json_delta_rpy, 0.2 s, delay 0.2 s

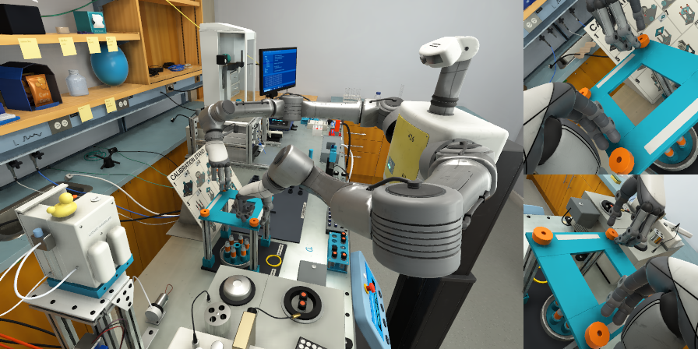R 703 -22 247, 1 1 -100, -33 94 1, 39, tips 14 23 134, 26 79 136, 7 79 136, -11 43 71. L 577 168 242, -1 0 -100, -93 37 1, 39, tips 14 -23 134, 25 -78 135, 7 -79 135, -11 -43 71. Base. Camera 528 829 731, 4 -89 -46, -100 -6 3

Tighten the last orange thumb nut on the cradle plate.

{"right": {"position": {"x": 0.4, "y": -0.5, "z": -0.7}, "rotation": {"roll": 0.3, "pitch": -0.1, "yaw": 1.4}}, "left": {"position": {"x": 0.4, "y": 0.2, "z": 0.3}, "rotation": {"roll": 0.2, "pitch": -0.5, "yaw": 15.0}}}
